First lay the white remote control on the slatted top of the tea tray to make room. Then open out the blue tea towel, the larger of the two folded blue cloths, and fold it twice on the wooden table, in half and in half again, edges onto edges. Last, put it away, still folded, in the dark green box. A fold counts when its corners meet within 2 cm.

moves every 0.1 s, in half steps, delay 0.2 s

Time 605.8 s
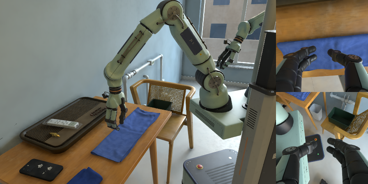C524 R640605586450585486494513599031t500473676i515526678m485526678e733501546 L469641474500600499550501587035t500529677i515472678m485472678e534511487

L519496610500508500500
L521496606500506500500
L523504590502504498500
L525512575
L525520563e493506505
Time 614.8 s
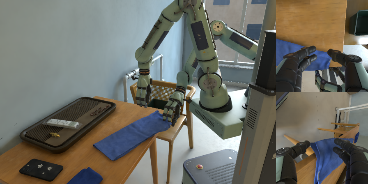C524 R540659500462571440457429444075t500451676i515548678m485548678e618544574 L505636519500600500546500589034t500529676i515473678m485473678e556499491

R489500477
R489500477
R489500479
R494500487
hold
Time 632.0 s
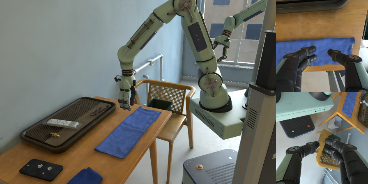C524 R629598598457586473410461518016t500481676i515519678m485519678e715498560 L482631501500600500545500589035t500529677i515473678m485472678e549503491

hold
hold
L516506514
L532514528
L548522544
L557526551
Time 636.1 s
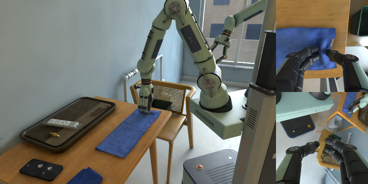C524 R629598597457586473410461518016t500481676i515519678m485519678e715498560 L507652523500600500545500589018t500521676i515480678m485481678e542506496

Lt500495500i500504500
L500502500t500495500i500504500m500505500
Lt500495500i500504500m500506499
Lt500495500i500504500
Lt500495500i500504501m500506500
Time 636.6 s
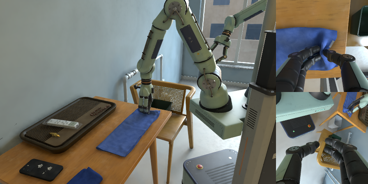C524 R629598597457586473410461518016t500481676i515519678m485519678e715498560 L507652523500600500545500589006t500514677i515485678m485487679e542506496

L500502500t500500499i500505500m500501499
Lt500500499i500506500m500501499
Li500507499
Li500507499
Lt500495498i500504498m500503499
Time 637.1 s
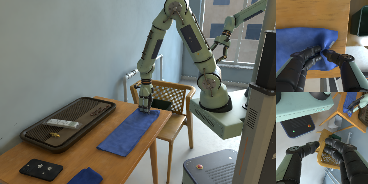C524 R629598597457586473410461518016t500481676i515519678m485519678e715498560 L507652523500600500545500589003t500514677i515490679m485488678e542505496

Lt500491497i500506497m500506498
Lt500488495i500508496m500509497
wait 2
L497476490502500498500
L491450479506500497500
L486430472508500497500
L483424466507500495500
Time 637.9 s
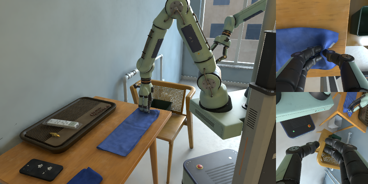C524 R629598598457586473410461518016t500481676i515519678m485519678e715498560 L506647521501600502545498589000t500512677i515490678m485490678e547503493

L476424459509500493500
L473428447513500492500
L467436436515500492500
L464444428519500489500
L458452419521500489500
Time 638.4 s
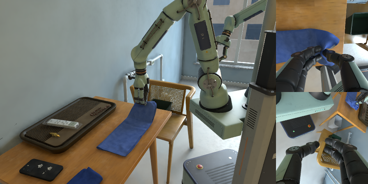C524 R629598597457586473410461518016t500481676i515519678m485519678e715498560 L500628510506599512545487588000t500512677i515490678m485490678e560499487

L453460412523500489500
L450472404522500487500
L448488400522500487500
L450510402522500487500
L453528406521500489500
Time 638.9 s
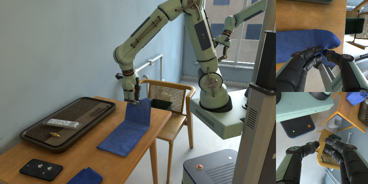C524 R629598598457586473410461518016t500481676i515519678m485519678e715498560 L490619490515595529543468584000t500512677i515491678m485490678e553501487

L455540411519500489500
L458546413519500489500
L463548420519500491500
L469550434515500492500
L475550449509500495500
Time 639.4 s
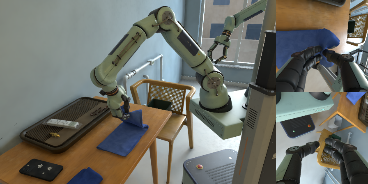C524 R629598598457586473410461518016t500481676i515519678m485519678e715498560 L478626467524586546539449576000t500513677i515491678m485491678e524519485

L483548462
L488548471
L489548477
L489548479
L491544481500500500500
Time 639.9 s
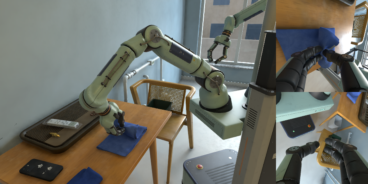C524 R629598597457586473410461518016t500481676i515519678m485519678e715498560 L473639456527582551537443573000t500513677i515491678m485491678e510537476

L494534485
L497518490
hold
hold
hold
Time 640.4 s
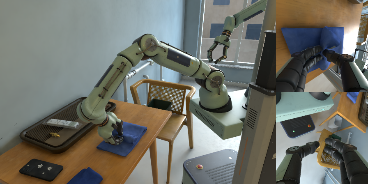C524 R629598597457586473410461518016t500481676i515519678m485519678e715498560 L471647452527582551537442573000t500513677i515491678m485491678e506546472

hold
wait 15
L498500498
L494500497
hold
hold
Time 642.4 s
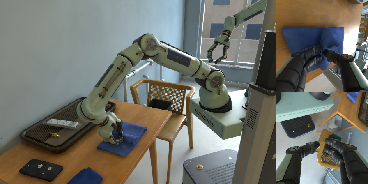C524 R629598598457586473410461518016t500481676i515519678m485519678e715498560 L471647452526582551537443573000t500513677i515491678m485491678e506546472

hold
Lt500492496i500505498m500504498
Lt500502498i500495499m500495499
Lt500513499i500485500m500485500
Lt500516500i500482500m500482500
Lt500514501i500485501m500485501
Lm500493501
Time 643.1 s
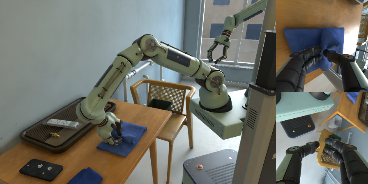C524 R629598597457586473410461518016t500481676i515519678m485519678e715498560 L470647452527582551537443573008t500516676i515486677m485486677e506546472

Li500497500
hold
hold
hold
hold
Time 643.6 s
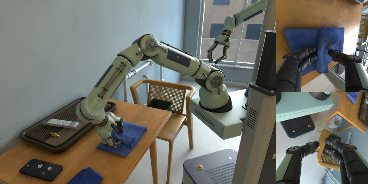C524 R629598597457586473410461518016t500481676i515519678m485519678e715498560 L470647452527582551537443573036t500530677i515472678m485472678e506546472

hold
hold
L495478491t500502500i500498500m500497500
L492456483t500503500i500497500
L494442489496500503500
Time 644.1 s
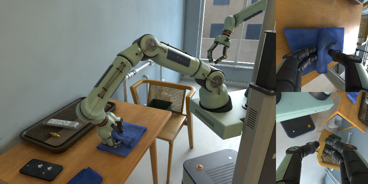C524 R629598597457586473410461518016t500481676i515519678m485519678e715498560 L470647452527582551537443573036t500530677i515472678m485472678e506546472

L503444504491500505500
L514458528481500511500
L527472547474500514500
L533482560472500514500
L535484564470500514500
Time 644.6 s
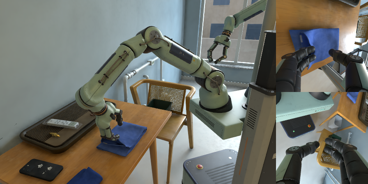C524 R629598597457586473410461518016t500481676i515519678m485519678e715498560 L470635452523586545539449577042t500533677i515469678m485469678e511536476

L535486566470500514500
L535484566468500515500
L533486562470500514500
L530488558472502514500
L527490553475502511500
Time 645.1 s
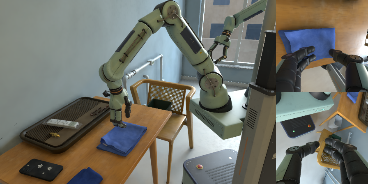C524 R629598598457586473410461518016t500481676i515519678m485519678e715498560 L479632467510597520544477587042t500533677i515469678m485469678e533511489

L522490545479500509500
L514494530487498506500
L506498513494500503500
hold
hold
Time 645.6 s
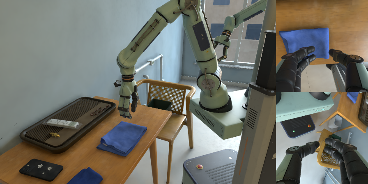C524 R629598598457586473410461518016t500481676i515519678m485519678e715498560 L485629479500600501545499589042t500533677i515469678m485469678e552502487

L500502500
L500518500
L500540502
L502556502
L503562504500498500500
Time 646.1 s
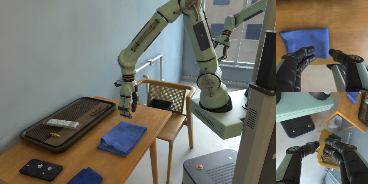C524 R629598597457586473410461518016t500481676i515519678m485519678e715498560 L485631480500600500546500589042t500533677i515469678m485469678e551502487

L502554502
L500544502
L500536500
L502530500
L500518500
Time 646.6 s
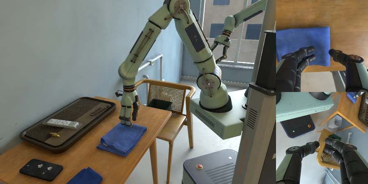C524 R629598598457586473410461518016t500481676i515519678m485519678e715498560 L485645480500600500545500589042t500533677i515469678m485469678e541507492

hold
hold
hold
L500502500
L500508500
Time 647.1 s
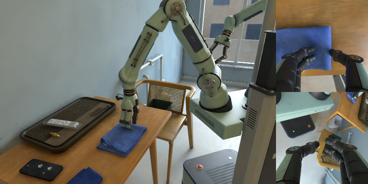C524 R629598597457586473410461518016t500481676i515519678m485519678e715498560 L485649480500600500545500589042t500533677i515469678m485469678e537508493

L502510500
L502512500
L500512500
L500512500
L500514500m500499500
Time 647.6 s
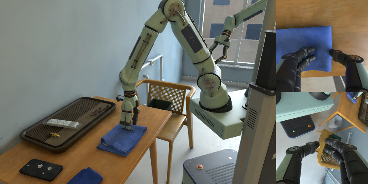C524 R629598597457586473410461518016t500481676i515519678m485519678e715498560 L485651480500600500545500589042t500533677i515469678m485469678e536509493

L500498500i500499501m500499500
L500496502
Li500498501
Lm500498500
hold
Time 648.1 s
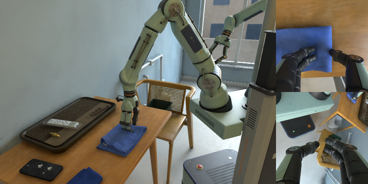C524 R629598597457586473410461518016t500481676i515519678m485519678e715498560 L485651480500600500545500589042t500533677i515469678m485469678e536509494

hold
Lt500497500i500502500m500502500
Lt500495500i500505500m500504501
L500502500t500495500
Lt500495500i500505500m500504500
L502504502t500495500i500505500m500505500
Lt500495500i500505500m500505500
L502502502t500495500i500505500m500505500
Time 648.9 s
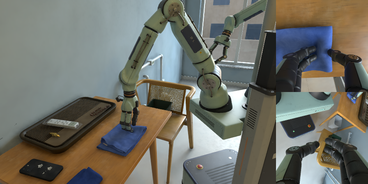C524 R629598597457586473410461518016t500481676i515519678m485519678e715498560 L485651480500600500545500589034t500528677i515472678m485471678e535510494

Lt500495500i500505500m500505500
Lt500495500i500505500m500505500
Lt500495500i500505500m500505500
Lt500495500i500505500m500505500
Lt500495500i500505500m500505500
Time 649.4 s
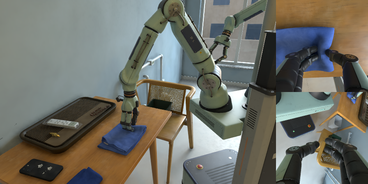C524 R629598597457586473410461518016t500481676i515519678m485519678e715498560 L485651480500600500545500589020t500520677i515478678m485478678e536509493

L500504502t500494500i500506500m500506500
Lt500494500i500506500m500506500
L500502502t500493499i500507499m500507499
Lt500496499i500503499m500503499
Lt500492497i500506498m500506498
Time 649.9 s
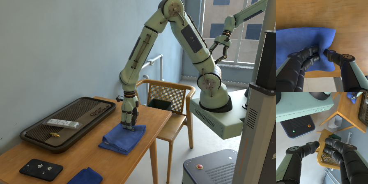C524 R629598597457586473410461518016t500481676i515519678m485519678e715498560 L485651480500600500545500589011t500515678i515482679m485482679e535510494

Lt500489495i500509497m500509497
Lt500487494i500511496m500511496
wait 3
L500478500
L500452498
L497434494
L497430490
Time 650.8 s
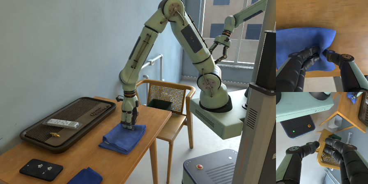C524 R629598598457586473410461518016t500481676i515519678m485519678e715498560 L485650480500600500545500589006t500513677i515484678m485484678e537509493

L492428483
L487424476
L483420468
L481418464500500498500
L478418461
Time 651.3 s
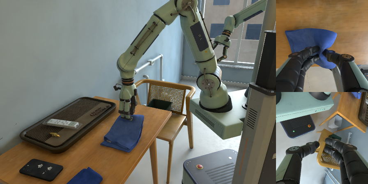C524 R629598597457586473410461518016t500481676i515519678m485519678e715498560 L483631477499600500545500589006t500513677i515484678m485484678e549503488

L478420461
L481426462
L483434468
L484438470
L484440470
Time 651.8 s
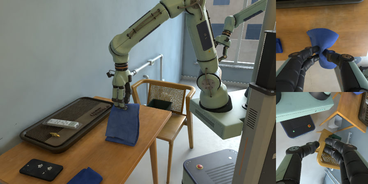C524 R629598597457586473410461518016t500481676i515519678m485519678e715498560 L478611467500600500545500589006t500513677i515484678m485484678e556501484

L486444474
L489454477
L494474487
L497490494
hold
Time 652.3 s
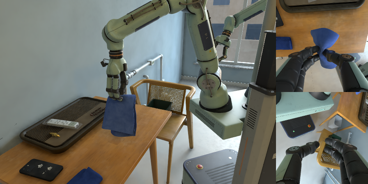C524 R629598598457586473410461518016t500481676i515519678m485519678e715498560 L474595459500600500545500589006t500513677i515484678m485484678e556501484

hold
hold
hold
hold
hold
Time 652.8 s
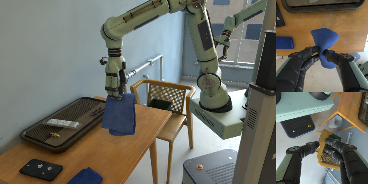C524 R629598597457586473410461518016t500481676i515519678m485519678e715498560 L474594459500600500545500589006t500513677i515484678m485484678e556501484

hold
hold
hold
hold
hold
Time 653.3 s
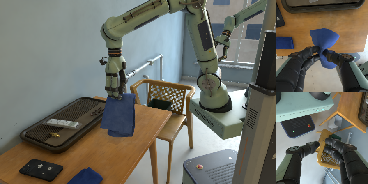C524 R629598597457586473410461518016t500481676i515519678m485519678e715498560 L474594459500600500545500589006t500513677i515484678m485484678e556501484

hold
hold
hold
hold
hold
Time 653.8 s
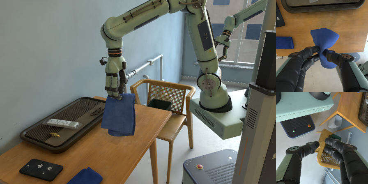C524 R629598597457586473410461518016t500481676i515519678m485519678e715498560 L474594459500600500545500589006t500513677i515484678m485484678e556501484

hold
hold
hold
hold
hold
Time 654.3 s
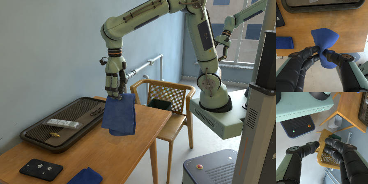C524 R629598597457586473410461518016t500481676i515519678m485519678e715498560 L474594459500600500545500589006t500513677i515484678m485484678e556501484

hold
L500504502
L503526504
L503548506
L505564509
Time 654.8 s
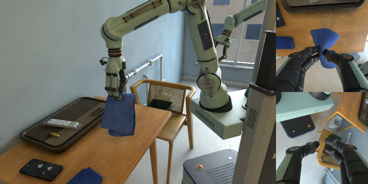C524 R629598597457586473410461518016t500481676i515519678m485519678e715498560 L474595459500600500545500589006t500513677i515484678m485484678e556501484

L510568517
L516568528
L522566539
L522566545
L525564547
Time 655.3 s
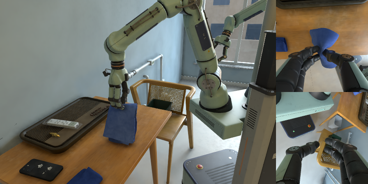C524 R629598597457586473410461518016t500481676i515519678m485519678e715498560 L476610463501600500545500589006t500513677i515484678m485484678e552502485

L527562551
L528558555
L528556557
L530552556
L530548558
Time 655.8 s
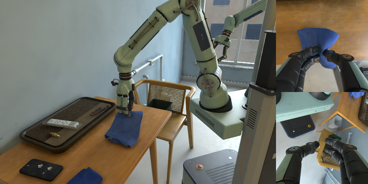C524 R629598598457586473410461518016t500481676i515519678m485519678e715498560 L483629477500600500545500589006t500513677i515484678m485484678e551502487

L530544558
L530538558
L530534556
L530530556
L528528557
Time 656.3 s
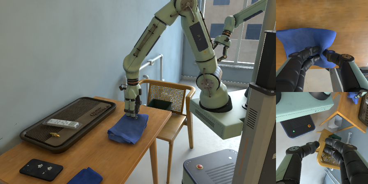C524 R629598597457586473410461518016t500481676i515519678m485519678e715498560 L491640492500600500545500589006t500513677i515484678m485484678e548503490

L526524555
L525522547
L522520541
L519518534
L511510521
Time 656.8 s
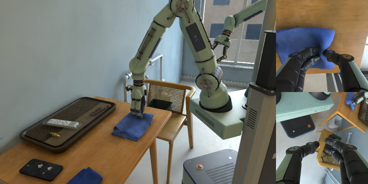C524 R629598598457586473410461518016t500481676i515519678m485519678e715498560 L498647504500600500545500589006t500513677i515484678m485484678e546504492

hold
hold
L500500500
hold
L500486498
L497460492
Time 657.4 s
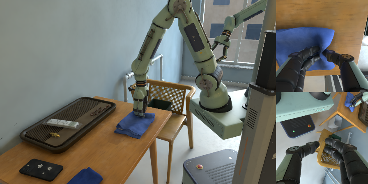C524 R629598597457586473410461518016t500481676i515519678m485519678e715498560 L500649509500600500545500589006t500513677i515484678m485484678e545504494

L494434485
L493420479
L494416471500494500500
L493414461500482500500
L495414450500472498500
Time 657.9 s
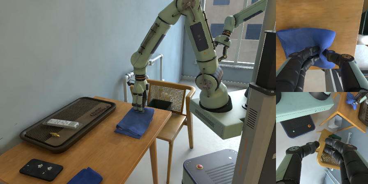C524 R629598597457586473410461518016t500481676i515519678m485519678e715498560 L499637506500600500545500589006t500513677i515484678m485484678e554501487

L495416446500470498500
L496418444498470498500
L496420442498468498500
L502426439500466498500
L507438436500466498500
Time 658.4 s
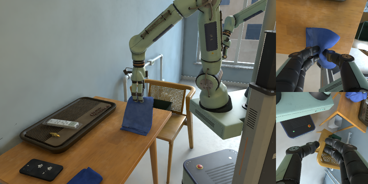C524 R629598597457586473410461518016t500481676i515519678m485519678e715498560 L498613492500600500522500598006t500512677i515485678m485484678e574498476

L512454444498466498500
L514470456498464498500
L513484464498462500500
L515490466500462500500
L517492465500462500500
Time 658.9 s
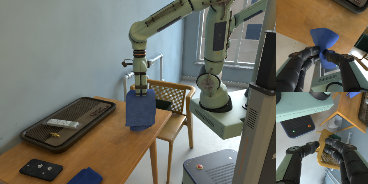C524 R629598597457586473410461518016t500481676i515519678m485519678e715498560 L500601480500600500494500600006t500512677i515485678m485484678e582497474

L519494465498462498500
L521496465498462498500
L521498463500462500500
L523500462500464500500
L523500462500464500500
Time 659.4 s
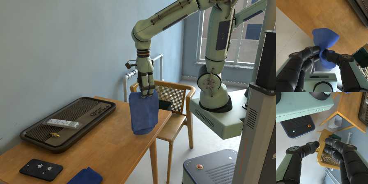C524 R629598598457586473410461518016t500481676i515519678m485519678e715498560 L504599470500600500461500592005t500512677i515485678m485484678e586497476

L521500465498462500500
L521502465498462500500
L522504467500462498500
L520508469500462498500
L516512472500462500500
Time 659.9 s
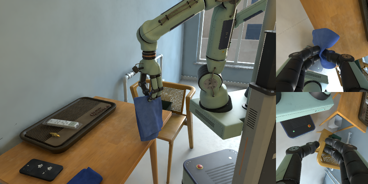C524 R629598598457586473410461518016t500481676i515519678m485519678e715498560 L510599461500600500433500574005t500512677i515485678m485484678e590496479

L517514475498464500500
L517524475498470500500
L518542471500480500500
L517562475
L514572482
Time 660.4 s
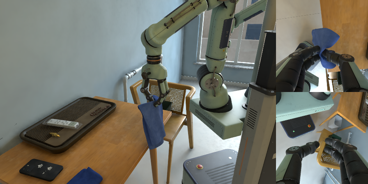C524 R629598598457586473410461518016t500481676i515519678m485519678e715498560 L515603454500600499413500549005t500512677i515485678m485484678e590495482

L509578493
L508580497
L506582497
L504580497
L504572497
